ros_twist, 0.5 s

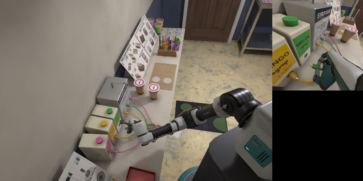R 421 -523 79, 45 -13 -89, -49 -86 -12, 2, tips 18 35 105, 20 59 107, 7 45 63, -10 42 56, -22 42 51. Base. Camera 512 68 1099, -20 -65 -74, -91 40 -10

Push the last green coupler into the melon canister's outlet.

twist: {linear: {x: 0.011, y: -0.087, z: -0.071}, angular: {x: 0.03, y: 0.00, z: -0.46}}
gripper: {position: 0.000}
thumb: {thumb_x: 0.000, thumb_y: 0.000, thumb_z: 0.000}
index: {index_x: 0.000, index_y: 0.000, index_z: 0.000}
middle: {middle_x: 0.000, middle_y: 0.000, middle_z: 0.000}
ring: {ring_x: 0.000, ring_y: 0.000, ring_z: 0.000}
little: {little_x: 0.000, little_y: 0.000, little_z: 0.000}
cmd_vel: {linear: {x: 0.000, y: 0.000}, angular: {z: 0.000}}
